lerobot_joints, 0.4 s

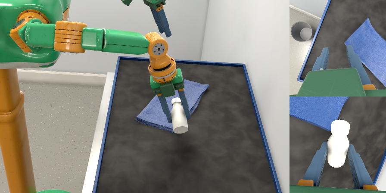R joints -56 135 45 77 -69 59 -69, 492 -278 78, 34 1 -94, 94 2 34, 39. L joints 125 20 -106 88 -78 80 -86, 446 63 159, 38 1 -93, 45 -88 18, 36. Torso joints 849. Camera 407 -1184 787, -1 81 -58, 100 4 5
{"right_j1.pos": -55.8, "right_j2.pos": 135.0, "right_j3.pos": 44.6, "right_j4.pos": 76.8, "right_j5.pos": -69.2, "right_j6.pos": 59.0, "right_j7.pos": -69.1, "right_grip.pos": 49, "left_j1.pos": 124.6, "left_j2.pos": 19.8, "left_j3.pos": -105.5, "left_j4.pos": 88.0, "left_j5.pos": -78.0, "left_j6.pos": 79.6, "left_j7.pos": -85.7, "left_grip.pos": 45, "t1.pos": 849.1}

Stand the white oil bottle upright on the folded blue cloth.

{"right_j1.pos": -56.0, "right_j2.pos": 128.5, "right_j3.pos": 48.4, "right_j4.pos": 79.7, "right_j5.pos": -60.7, "right_j6.pos": 55.2, "right_j7.pos": -66.0, "right_grip.pos": 0, "left_j1.pos": 124.6, "left_j2.pos": 19.8, "left_j3.pos": -105.5, "left_j4.pos": 88.1, "left_j5.pos": -78.0, "left_j6.pos": 79.6, "left_j7.pos": -85.7, "left_grip.pos": 45, "t1.pos": 849.2}
